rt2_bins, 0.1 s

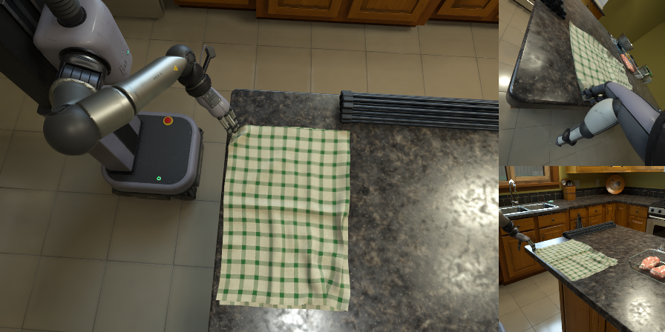R 417 -155 928, 3 4 -100, 77 -64 0, 81, tips 13 -9 103, 18 87 105, 3 89 105, -10 88 102. Camera 519 -581 1767, -2 32 -95, 100 7 0

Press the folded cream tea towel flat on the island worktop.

0 126 129 129 128 128 128 0 128 128 128 128 128 128 128 128 128 128 128 128
